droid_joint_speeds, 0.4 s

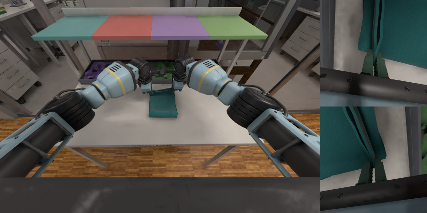R joints 96 7 -72 44 67 -71 -56, 693 -78 850, 24 16 -96, 97 0 24, 7. L joints 94 7 -70 50 62 -74 -51, 675 54 849, 24 -16 -96, -97 0 -24, 5. Torso joints 433. Base. Head 0 52. Camera 175 0 1337, 62 0 -78, 0 -100 0

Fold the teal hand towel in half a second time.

[0.07, -0.21, 0.05, -0.49, 0.06, 0.07, -0.27, 0.76, 0.06, -0.16, 0.04, -0.37, 0.04, 0.07, -0.21, 0.75, 0.000, 0.000, 0.000, 0.000, 0.00, 0.00]
